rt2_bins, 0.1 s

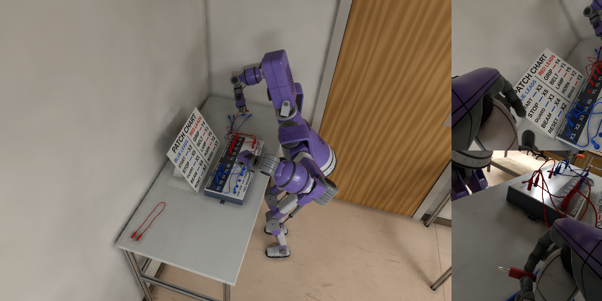R 272 -452 71, -30 1 -95, 5 100 -1, 1, tips 18 34 106, 19 56 108, 7 44 65, -10 42 57. L 291 380 419, 16 -21 -96, -58 77 -26, 10, tips 17 -29 106, 18 -65 107, 6 -43 74, -10 -40 66. Base. Camera 331 1340 1466, 3 -71 -70, -100 -4 -1

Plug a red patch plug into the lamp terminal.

0 139 128 134 126 104 117 255 128 129 127 128 127 127 128 128 128 128 129 127 128 128 128 128 128 128 227 128 128 128 128 128 128 128 128 128 128 128 128 128 128 128
